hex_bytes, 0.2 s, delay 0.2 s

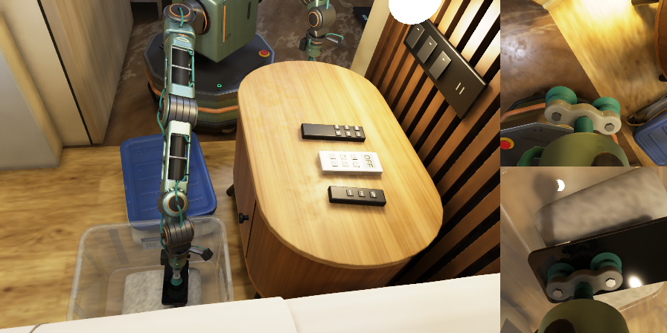R -131 1047 438, -6 98 -20, 8 -20 -98, 0. L 270 723 1074, 0 100 0, -60 0 -80, 40. Camera 1126, 7 77 64, 100 -9 0

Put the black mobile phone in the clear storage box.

8048057F3800800800000800800800800800800000
